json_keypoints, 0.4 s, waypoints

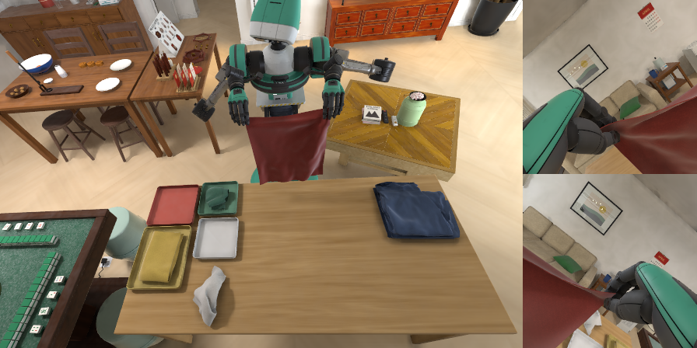R 490 -149 442, 58 8 -81, 80 11 58, 0, tips 14 53 122, 21 65 125, 4 65 125, -12 63 121, -27 65 109. L 499 169 453, 58 -8 -81, -80 11 -58, 0, tips 15 -40 125, 23 -51 126, 4 -50 126, -13 -47 121, -28 -49 109. Base. Camera 1278 -16 1108, -61 -8 -79, -1 100 -9
{"right": {"points": [420.7, -158.8, 539.7, 481.9, -150.1, 436.4, 498.0, -147.8, 448.1], "thumb": [14.5, 53.2, 122.3], "index": [21.1, 65.3, 124.7], "middle": [3.9, 64.9, 124.8], "ring": [-12.3, 62.9, 121.5], "little": [-27.2, 65.1, 109.2]}, "left": {"points": [429.9, 178.5, 550.8, 491.3, 170.1, 447.6, 507.4, 167.8, 459.2], "thumb": [14.9, -39.9, 125.2], "index": [23.2, -51.3, 126.0], "middle": [3.8, -49.5, 126.4], "ring": [-12.6, -47.0, 121.2], "little": [-27.5, -49.3, 109.4]}, "base": [0.0, 0.0, 0.000]}

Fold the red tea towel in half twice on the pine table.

{"right": {"points": [432.2, -156.9, 535.8, 492.4, -148.3, 431.9, 508.6, -146.0, 443.4], "thumb": [15.5, 55.1, 121.6], "index": [20.8, 63.4, 124.7], "little": [-27.3, 65.0, 109.3]}, "left": {"points": [441.8, 180.5, 546.2, 502.1, 172.0, 442.3, 518.3, 169.7, 453.9], "thumb": [17.1, -60.7, 117.5], "index": [20.1, -38.3, 121.2], "middle": [4.5, -43.1, 122.8], "little": [-27.5, -50.0, 109.4]}, "base": [0.5, 0.0, 0.001]}
